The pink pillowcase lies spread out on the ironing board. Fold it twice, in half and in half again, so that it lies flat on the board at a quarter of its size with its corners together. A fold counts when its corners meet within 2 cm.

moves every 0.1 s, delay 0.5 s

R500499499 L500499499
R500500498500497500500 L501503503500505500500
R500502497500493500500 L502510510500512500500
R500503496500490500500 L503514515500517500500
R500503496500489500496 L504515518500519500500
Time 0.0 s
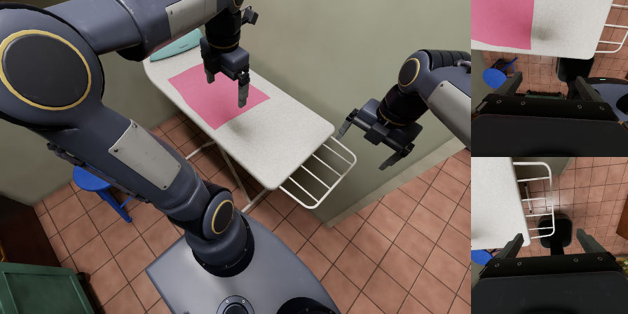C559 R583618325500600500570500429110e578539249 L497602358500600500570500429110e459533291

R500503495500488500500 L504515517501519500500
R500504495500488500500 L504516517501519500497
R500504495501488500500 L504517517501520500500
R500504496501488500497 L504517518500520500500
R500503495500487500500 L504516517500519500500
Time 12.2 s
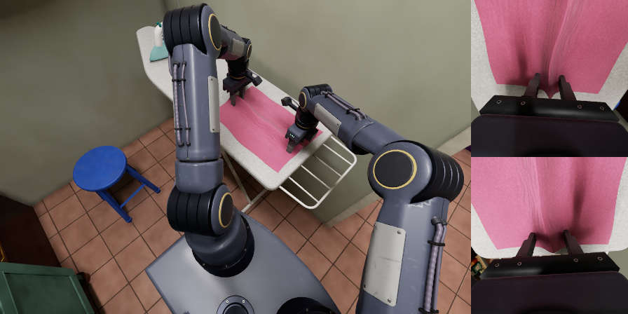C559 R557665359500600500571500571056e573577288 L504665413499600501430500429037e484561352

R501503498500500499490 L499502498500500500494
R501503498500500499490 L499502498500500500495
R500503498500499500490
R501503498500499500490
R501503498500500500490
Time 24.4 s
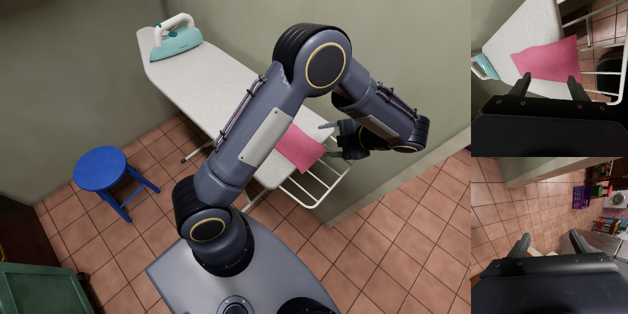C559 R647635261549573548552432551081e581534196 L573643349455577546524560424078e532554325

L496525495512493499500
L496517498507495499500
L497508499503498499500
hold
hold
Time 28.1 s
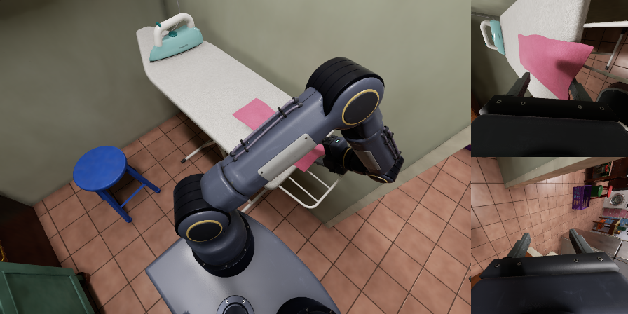C559 R647635261548573548552432551081e581534196 L565657352443557558540582459075e547565319

hold
hold
hold
hold
hold
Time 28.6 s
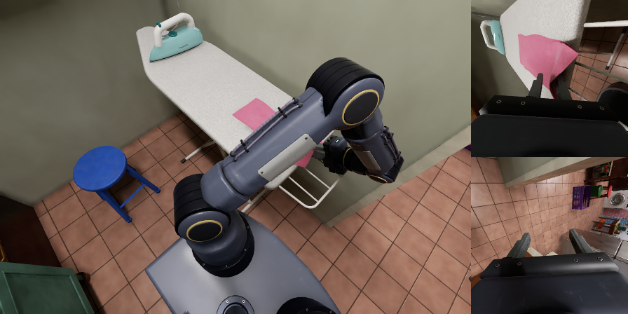C559 R647635261549573548552432551081e581534196 L565657352443557558540582459019e547565319

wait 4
L496493502497500496500
L494486506494500493500
L490479510490500490500
R498499500 L487476512488500489500
L484474515487500487500
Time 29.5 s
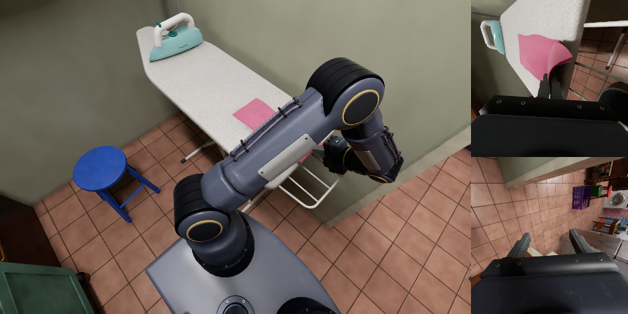C559 R647635261549573548552432551081e581534196 L565657352442557558540582459003e547565319

L483473516486500486500
L481475518485499486500
L481477518485500487500
L480480520486500487500
L479483521486500487500
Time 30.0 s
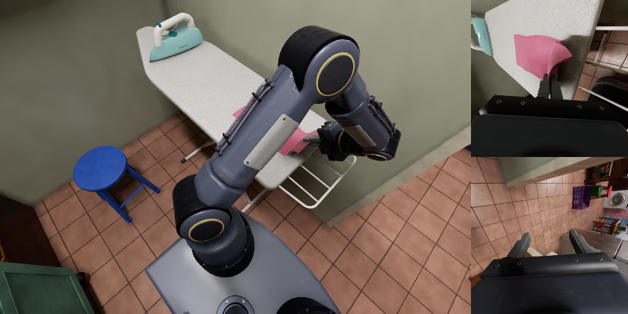C559 R647635262548573548552432551081e581534195 L562650356450570551549571450003e534555323

L478487521486500487500
L478489522486500486500
L478493522486500486500
L478497523486500487500
L477501523486500486500
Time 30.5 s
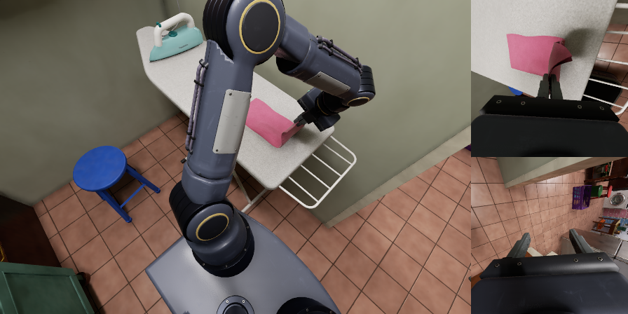C559 R647635262549573548552432551081e582534195 L552637366473592528564540435003e506543329

L478504522486500486500
L478507521486500487500
L479511522485500487500
L480515521486501486500e485521526
L480518520486501486500
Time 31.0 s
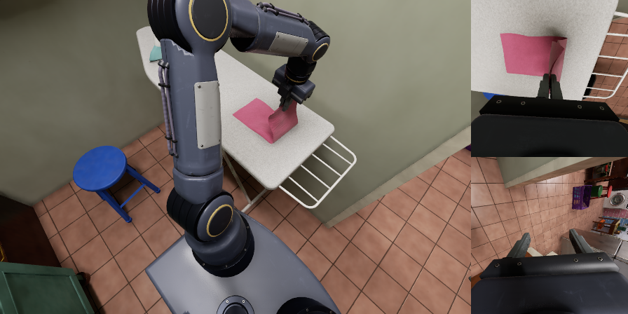C559 R647635262549573548552432551081e582534196 L541634377496600504570506429003e488541331

L480521519486500486500
L483523517486500487500
L484525516486500487500
L484527515486500486500
L487526512487500487500
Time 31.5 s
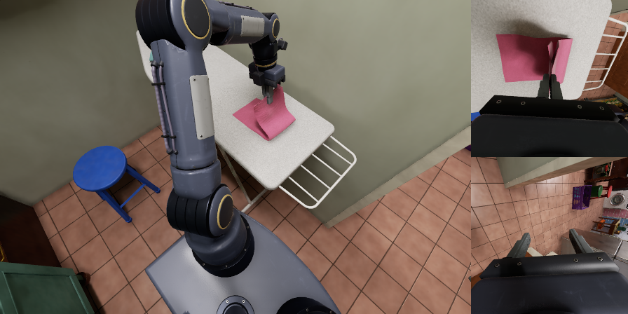C559 R647635262548573548552432551081e582534195 L530640388521596480567471432003e480548339

L489525510488500489500
L493518507492500492500
L495512504494500494500
L498505501
L499502499
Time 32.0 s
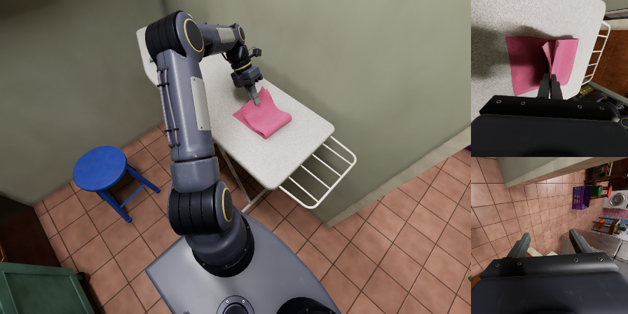C559 R647635262549573548552432551081e582534195 L521652397542580458556440443003e473566355

hold
hold
hold
hold
hold
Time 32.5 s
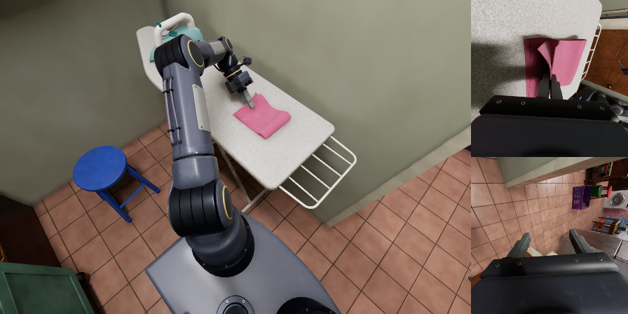C559 R647635261549573548552432551081e582534195 L519660400551569449548428450003e471582362

L501498499
hold
hold
hold
L500499498500500500519
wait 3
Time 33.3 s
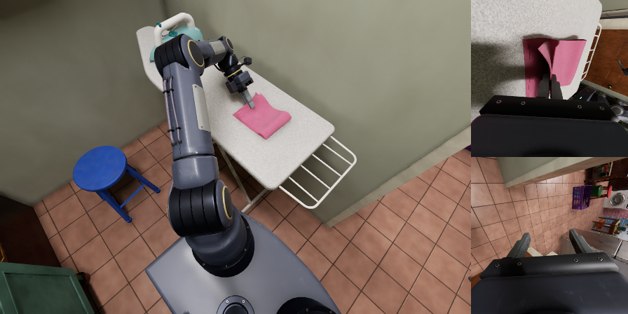C559 R647635261549573548552432551081e582534195 L519659400550570449549428450003e471582362

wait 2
L499498500
L496494503
L492489507
L488483511
L485478515500500500516
L483472519503500503500
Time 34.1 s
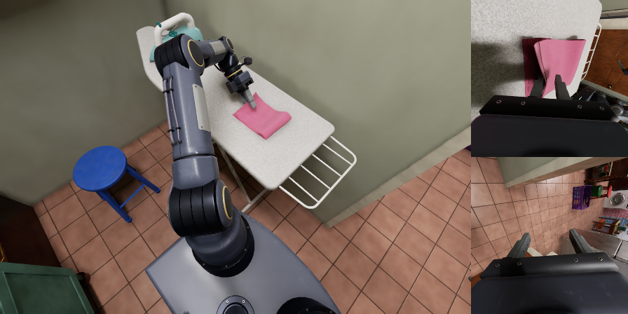C559 R647635261549573548552432551081e582534195 L519659399550570449549428450022e471582362

L483470521507500506538
L486470521510500509500
L489475518511500511540
L492478516511500511540
L494482513510500510533
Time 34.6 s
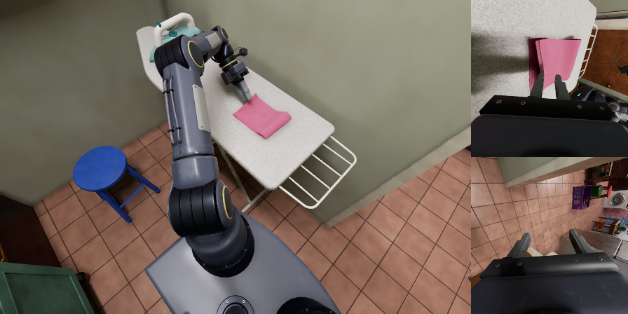C559 R647635261549573548552432551081e582534195 L514652405550570449549429450022e471583363

L496489507506500506500
L499495502
hold
hold
hold
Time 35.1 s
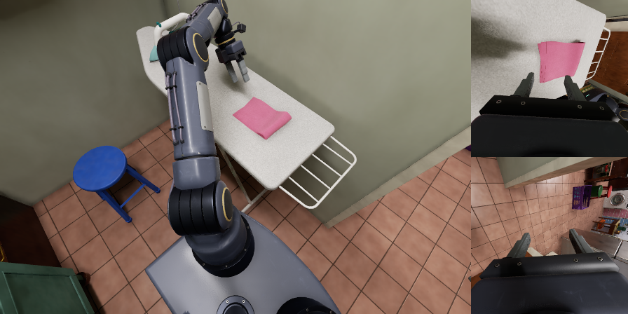C559 R647635261549573548552432551081e582534195 L508640414539584461559445440062e474577361

hold
L500500498
hold
hold
L499499498
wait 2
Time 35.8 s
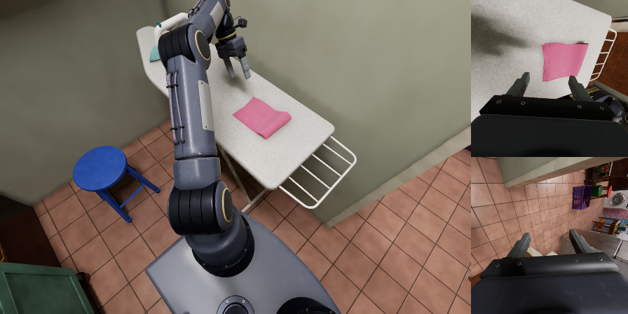C559 R647635261549573548552432551081e582534195 L507638416534587465561452438080e476575360

L510505495506500505480
L519511490511500510460
L526514486513500512500
L525517486514500512460
L525520487514500512500
L524522488513500512460
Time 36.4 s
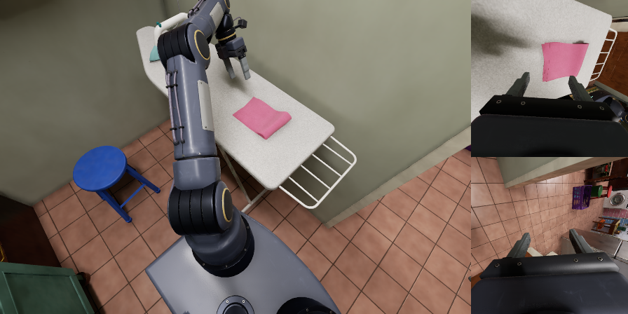C559 R647635261549573548552432551081e582534195 L507638416534587465561451438080e476574360

L523525489512500512460
L520528490511500511460
L513525493508501507500
L506519496504501503500
L502511498
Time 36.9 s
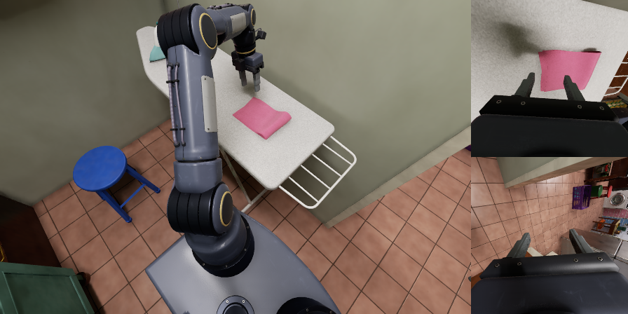C559 R647635261549573548552432551081e582534195 L518646411515598485568479430052e482561352

hold
hold
L499499499
hold
hold
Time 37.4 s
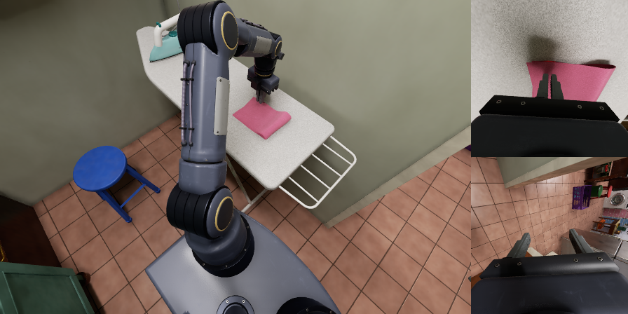C559 R647635261549573548552432551081e582534195 L527659407500600500570500428000e491559350

hold
L499499500
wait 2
L499499499
hold
L500501499
L500507499500499500500
L500510498
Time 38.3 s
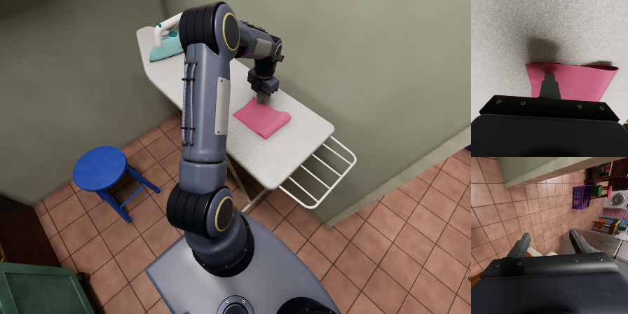C559 R647635261549573548552432551081e582534195 L527660408500600500570500428000e492560351

L500509498
L500506499
hold
L499501499
hold
L498500501
L496500503
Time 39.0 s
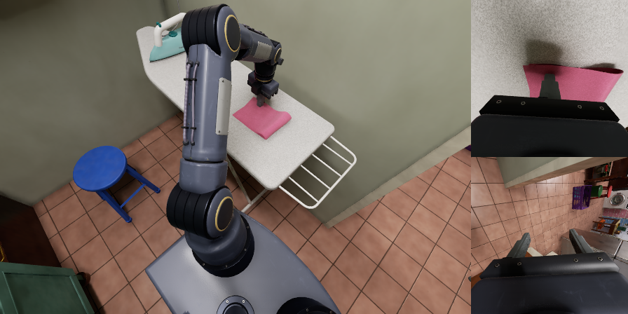C559 R647635261549573548552432551081e582534195 L527663407500600500570500429000e492561352

L494500505
L492500506
L492500507
L493500506
L495500505
L497500502
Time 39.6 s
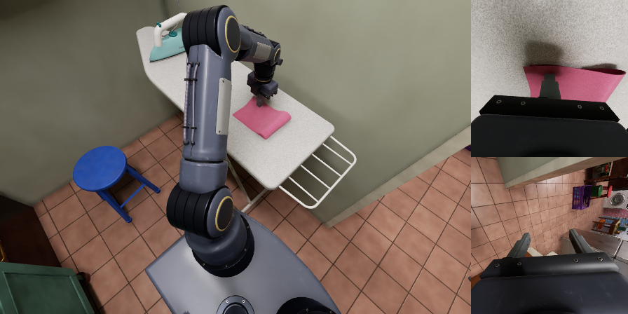C559 R647635262549573548552432551081e582534195 L526664408500600500570500429000e492562352

hold
hold
hold
L498491500500500500510
L496481501498500499518
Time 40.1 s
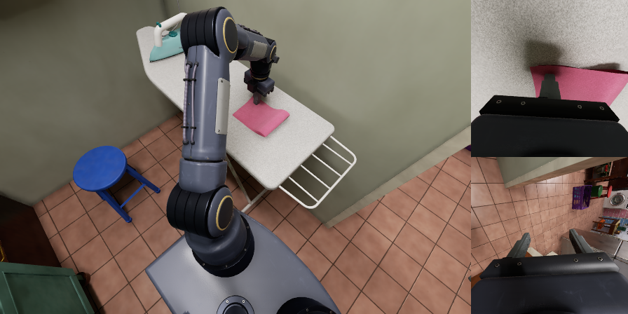C559 R647635262549573548552432551081e582534195 L524664411500600500570500429000e491563353

L491470502495500495500
L486465503492500492540
L482464506489500489500
L479467507487500488540
L478473507486500487537
L477476507486500487540
L479479506487500487527
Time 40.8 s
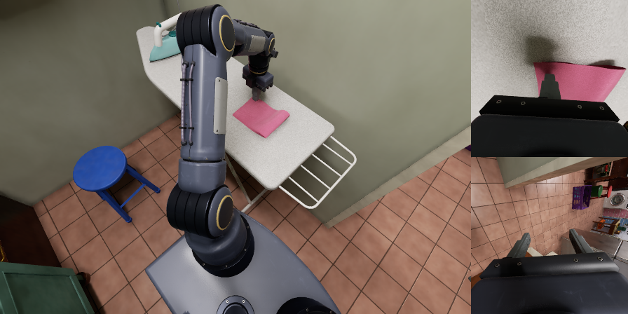C559 R647635261549573548552432551081e582534195 L522658411503600497570496429000e488561352

L481483505488500489500
L489490503493500493500
L496496500
hold
hold
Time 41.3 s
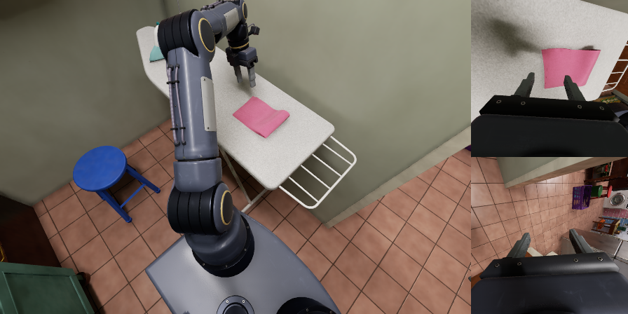C559 R647635261549573548552432551081e582534195 L512642415523594476566466433068e479567356

hold
hold
L507506501505500505479
L513513502510500510460
L517516502513501512460
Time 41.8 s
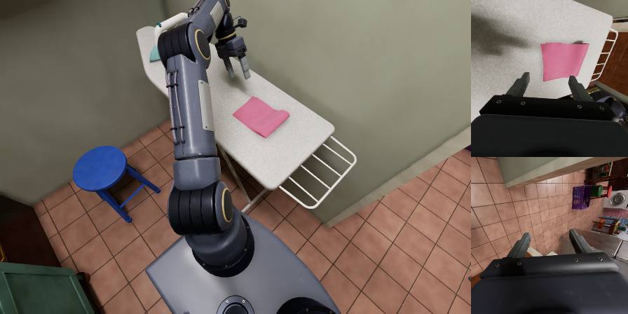C559 R647635261549573548552432551081e582534195 L507637416534588466562452437080e476574359

L516517503513500512460
L516519503513500512463
L517522503513500512464
L515526503512500511500
L513529502511500510468
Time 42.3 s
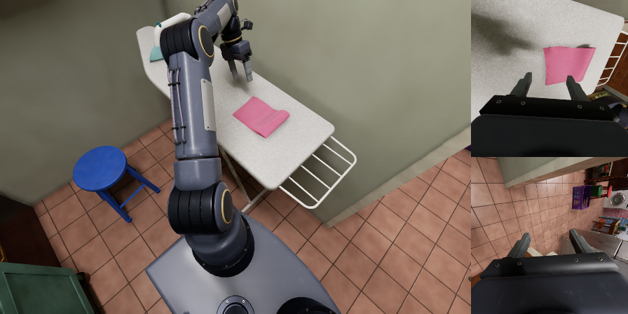C559 R647635261549573548552432551081e582534195 L510641417525593474566464434064e478571358

L508525501507500507500
L504519500504500503500
L501511500502500501500
hold
hold
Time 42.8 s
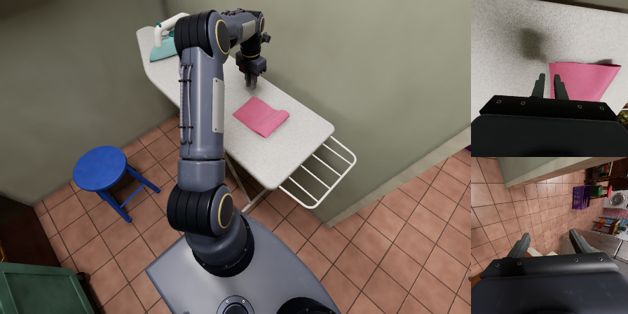C559 R647635261549573548552432551081e582534195 L518653420505600494570493429011e487565355

hold
hold
L500500499
L500505499
L500510498
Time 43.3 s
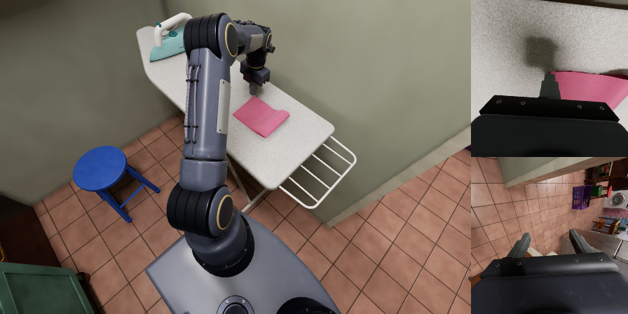C559 R647635261549573548552432551081e582534195 L520660420500600500570500429000e491567356

L499510499
L499508499
L499504499
L500502499
L500500499
hold
L502500496
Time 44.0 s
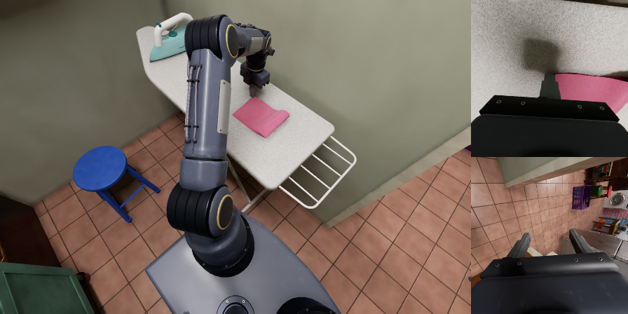C559 R647635261549573548552432551081e582534195 L520663420500600500570500429000e492568357

L505500494
L507500492
L506500493
L504500495
hold
hold
